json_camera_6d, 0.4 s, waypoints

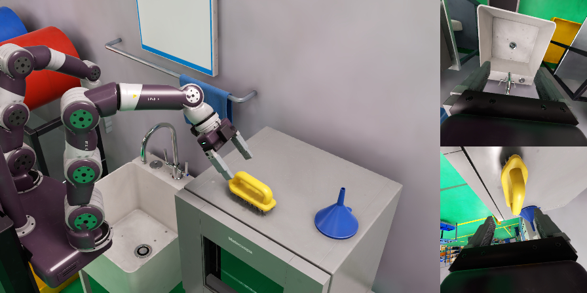R 48 49 1216, 57 80 20, 58 -57 58, 83. L -455 -83 1706, 1 81 59, -76 -38 52, 94. Camera 2308, -1 -81 -59
{"right": {"position": [0.048, 0.049, 1.216], "rotation": [-0.578, 0.218, 0.786, 0.582, -0.566, 0.584], "gripper": 0.083}, "left": {"position": [-0.455, -0.083, 1.706], "rotation": [-0.647, 0.456, -0.611, -0.762, -0.379, 0.525], "gripper": 0.094}}

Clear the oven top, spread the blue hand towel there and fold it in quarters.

{"right": {"position": [0.089, 0.100, 1.241], "rotation": [-0.562, 0.211, 0.800, 0.615, -0.539, 0.575], "gripper": 0.083}, "left": {"position": [-0.455, -0.083, 1.706], "rotation": [-0.647, 0.457, -0.610, -0.762, -0.379, 0.525], "gripper": 0.094}}
